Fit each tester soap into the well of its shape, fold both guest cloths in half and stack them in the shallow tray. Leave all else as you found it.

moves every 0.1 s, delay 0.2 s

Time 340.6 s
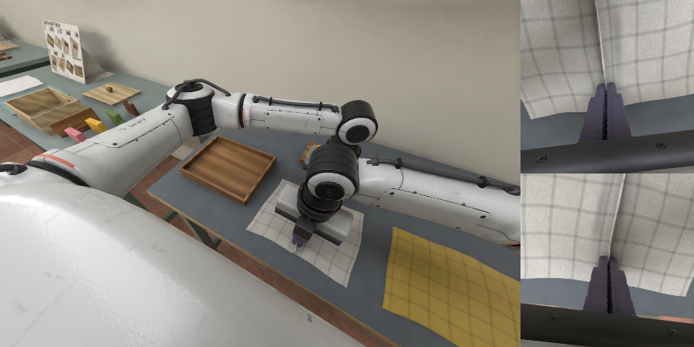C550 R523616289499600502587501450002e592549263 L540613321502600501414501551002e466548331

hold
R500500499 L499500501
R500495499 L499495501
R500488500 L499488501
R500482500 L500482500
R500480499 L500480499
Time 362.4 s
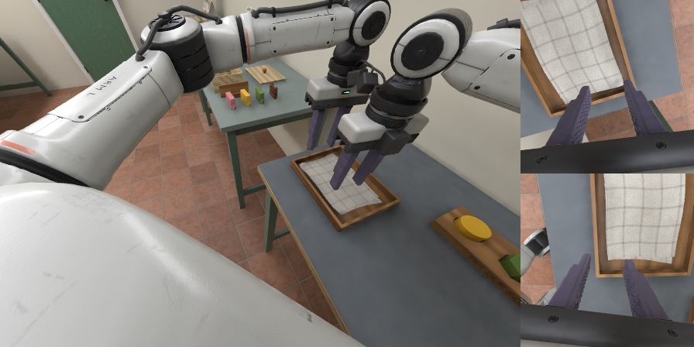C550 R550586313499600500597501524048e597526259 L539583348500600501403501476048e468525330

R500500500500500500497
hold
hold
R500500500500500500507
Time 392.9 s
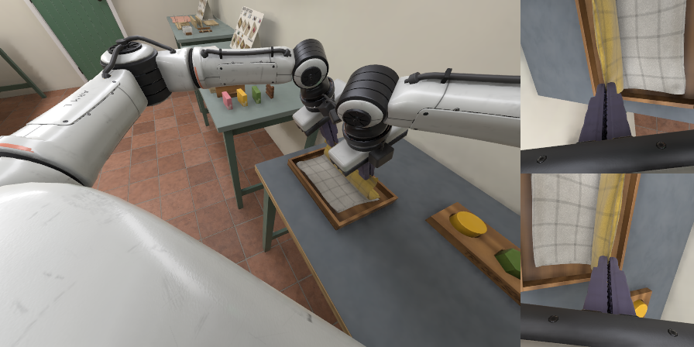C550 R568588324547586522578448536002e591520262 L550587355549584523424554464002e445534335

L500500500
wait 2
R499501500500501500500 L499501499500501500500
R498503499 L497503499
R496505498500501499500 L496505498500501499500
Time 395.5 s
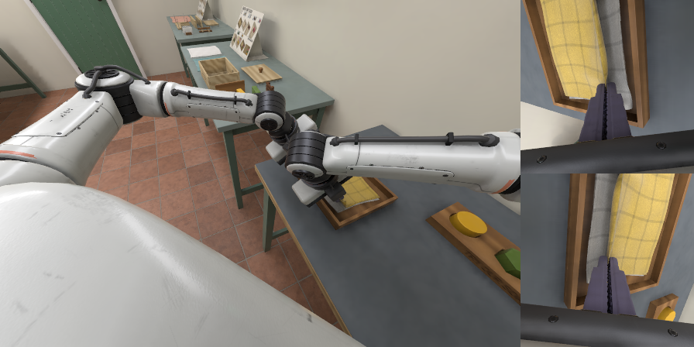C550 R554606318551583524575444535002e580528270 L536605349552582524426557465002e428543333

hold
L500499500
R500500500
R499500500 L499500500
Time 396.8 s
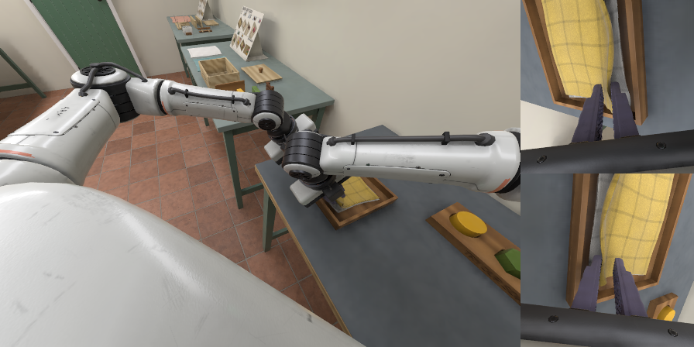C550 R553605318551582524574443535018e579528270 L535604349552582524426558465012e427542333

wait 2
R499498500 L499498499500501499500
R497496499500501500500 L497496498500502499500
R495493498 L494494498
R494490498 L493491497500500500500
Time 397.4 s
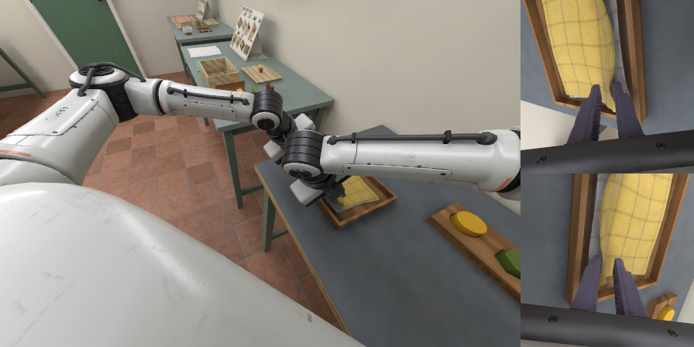C550 R553604318551582524574443535018e579528270 L534603349553581524426558466018e426542333

R493487497499499501500 L492488496
R492486497499499501504 L492485497500499501504
R493485495499500503500 L492484497499499503500
R493484494498500505512e504486496 L492484497497500506512
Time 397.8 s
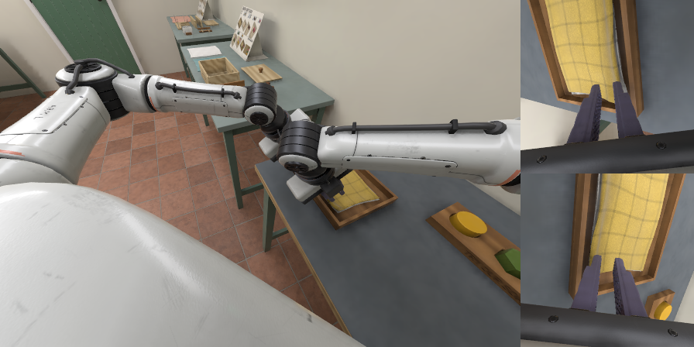C550 R550600317551583524575444536018e578526270 L531599347553581524426558466018e423540332

R494483492496501508500e509485493 L493484498496501509500
R495483491495501510521 L494483500496501510509
R498483492495501511500 L495483500496501510500
R500483492496501510512 L497482500496501510512
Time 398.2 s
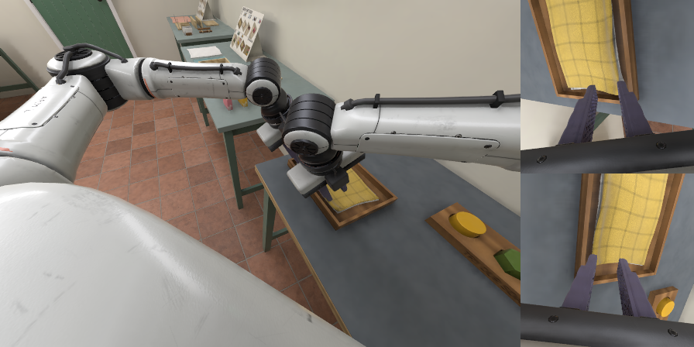C550 R547593314543588520580453537039e580521268 L528592346545587520421549464039e424535333

R501483492496501509500 L497483501496501510500
R501483492496501509515 L497483501496500510515
R501483491496501509500 L498483502496500509500
R502483490496501509518 L499482502496501509518
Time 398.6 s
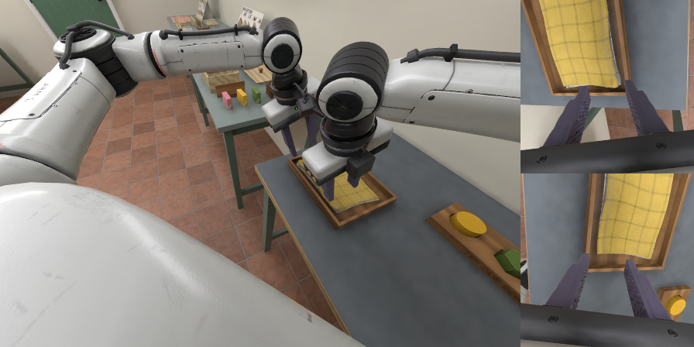C550 R547586310529595514586468539062e588519264 L527584347532594514414535462062e431529334

R503482489496501509500 L499483503497501510500
R503482489496501509520 L499482504497501510520
R503482488496501509500 L499483504496501509500
R504483488496501509516e514496487 L499482504496501509516e524485495
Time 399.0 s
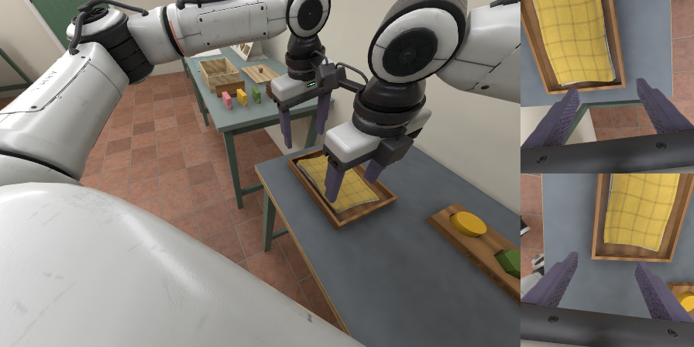C550 R548578305516598508590482539095e595518259 L526576348518598508410520462095e441523334

R504485489497501508500e512491486 L499485504497500509500
R503487491497501507507e509488487 L499486503498500507507
R502490493497500505500e506492490 L499490502499501505500
R501493495498500504500 L499493502499501503500
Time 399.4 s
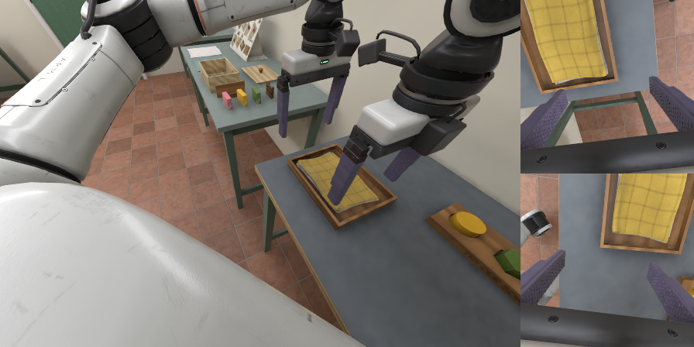C550 R549572300503600503592496538128e601517253 L526569350505600502408505462128e451518332

L500497501499500502500
R501499499
hold
hold
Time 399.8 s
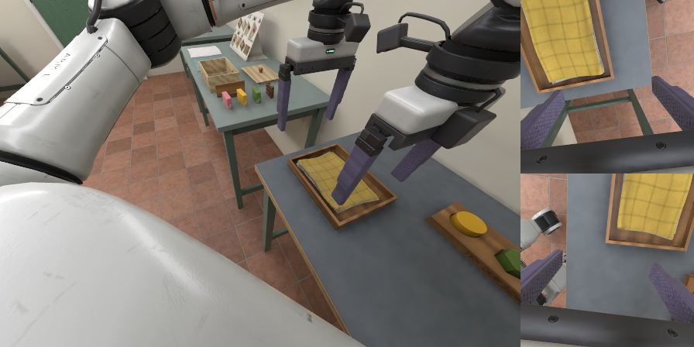C550 R549569299498600500592502538128e603514250 L526566350500600500407500463128e456516331

hold
hold
hold
hold
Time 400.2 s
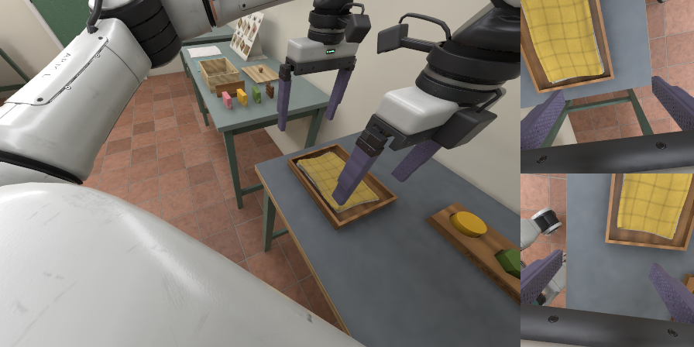C550 R550569298498600500592501538128e603514250 L526566350500600501407501463128e456516331

hold
hold
hold
hold
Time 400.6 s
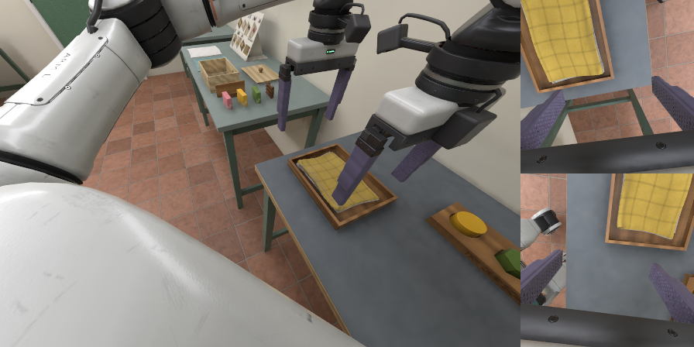C550 R550569298498600500592501538128e603514250 L526566350500600501407501463128e456516331

done
